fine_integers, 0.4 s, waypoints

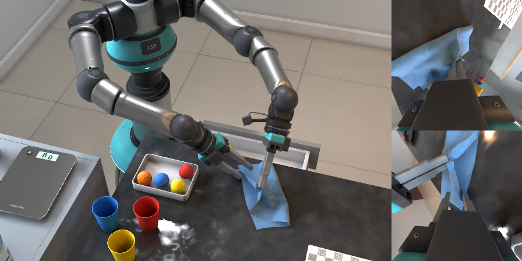R 594 45 782, 34 60 -72, -16 -72 -68, 30. L 671 57 807, 43 -51 -74, 73 -30 62, 2. Camera 1386 -457 1923, -63 29 -72, 45 89 -3
59411,4547,78227,-23786,3625,-3473,3036,67148,5665,80669,20788,12311,1441,175

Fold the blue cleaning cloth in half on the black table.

59448,4336,78031,-23790,3623,-3481,1537,67153,5684,80664,20779,12317,1439,42
